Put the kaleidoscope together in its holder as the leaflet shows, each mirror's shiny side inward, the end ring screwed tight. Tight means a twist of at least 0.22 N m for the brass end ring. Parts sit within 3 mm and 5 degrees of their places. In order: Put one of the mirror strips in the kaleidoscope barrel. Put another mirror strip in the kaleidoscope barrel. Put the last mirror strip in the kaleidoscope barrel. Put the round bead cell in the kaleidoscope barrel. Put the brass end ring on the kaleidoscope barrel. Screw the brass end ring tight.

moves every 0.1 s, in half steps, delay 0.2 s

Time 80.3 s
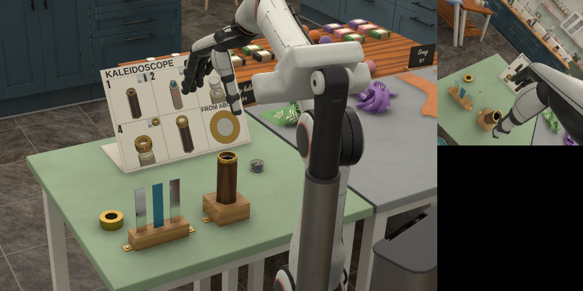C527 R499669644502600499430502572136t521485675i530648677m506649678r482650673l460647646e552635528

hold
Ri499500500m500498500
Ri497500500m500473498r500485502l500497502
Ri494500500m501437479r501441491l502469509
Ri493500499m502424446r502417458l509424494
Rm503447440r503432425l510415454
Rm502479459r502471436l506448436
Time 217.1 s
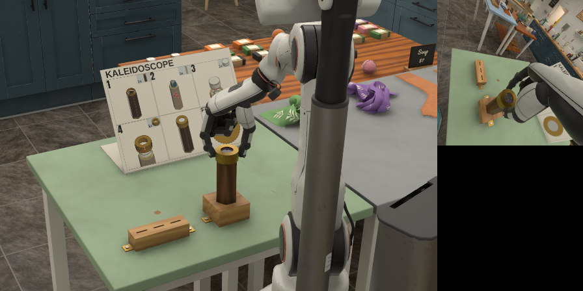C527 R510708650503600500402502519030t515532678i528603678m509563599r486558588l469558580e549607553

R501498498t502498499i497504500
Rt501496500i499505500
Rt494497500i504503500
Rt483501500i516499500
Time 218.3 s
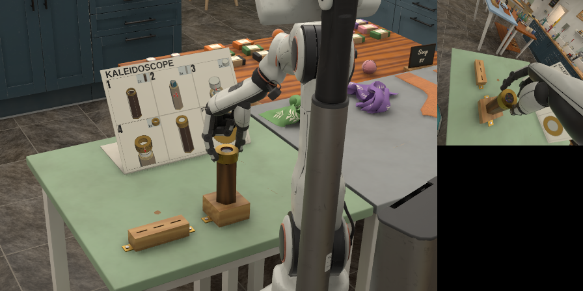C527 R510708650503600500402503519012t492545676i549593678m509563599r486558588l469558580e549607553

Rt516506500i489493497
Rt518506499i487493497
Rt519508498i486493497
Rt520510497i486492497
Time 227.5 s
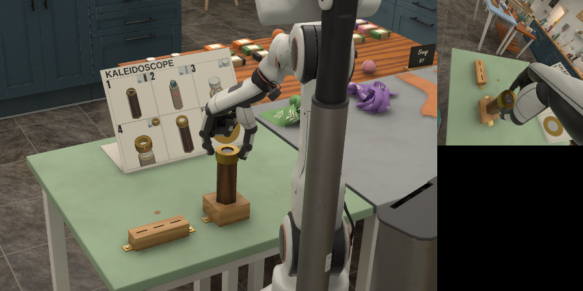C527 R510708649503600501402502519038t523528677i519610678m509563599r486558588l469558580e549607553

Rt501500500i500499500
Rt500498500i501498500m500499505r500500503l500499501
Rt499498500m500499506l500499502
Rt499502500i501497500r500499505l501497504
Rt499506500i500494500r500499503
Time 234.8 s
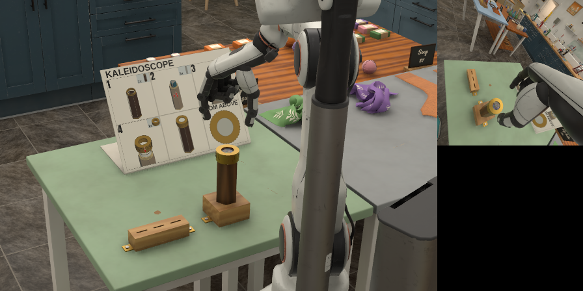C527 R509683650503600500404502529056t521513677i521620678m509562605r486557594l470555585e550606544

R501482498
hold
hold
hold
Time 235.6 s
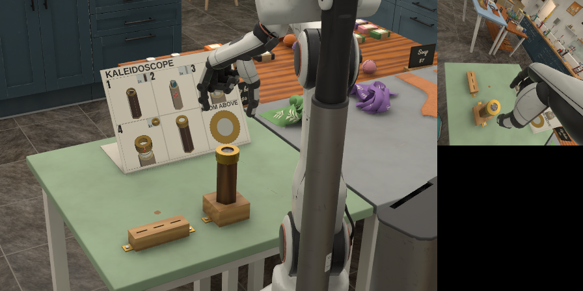C527 R509678650503600500404503528060t521511677i521622678m509562605r486557594l470555585e550606543

hold
hold
R501498498
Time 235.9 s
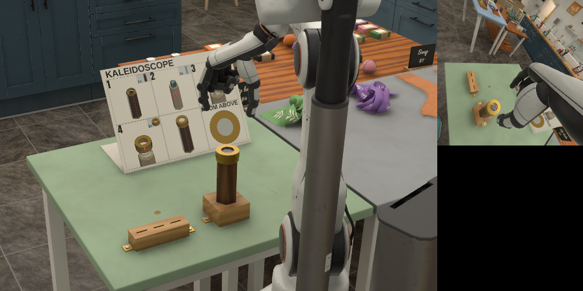C527 R509678650503600500404503528060t521511677i521622678m509562605r486557594l470555585e550606543

done
